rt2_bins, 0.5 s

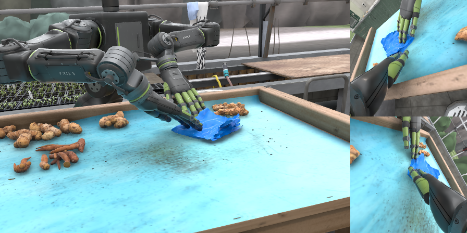R 473 -397 893, 11 -8 -99, 34 94 -4, 29, tips 56 104 74, 26 142 98, 5 154 101, -17 143 100, -40 123 85. L 388 -191 898, -7 4 -100, -87 49 8, 30, tips 55 -104 75, 27 -144 97, 5 -154 101, -18 -145 98, -40 -123 85. Camera 843 -971 1181, -48 82 -31, 87 49 -5

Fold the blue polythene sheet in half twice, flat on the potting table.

0 128 124 128 128 129 136 179 128 128 128 128 128 128 128 128 128 128 128 128 128 128 128 128 128 128 128 128 128 184 128 128 128 128 128 128 128 128 129 128 128 128 128 128 128
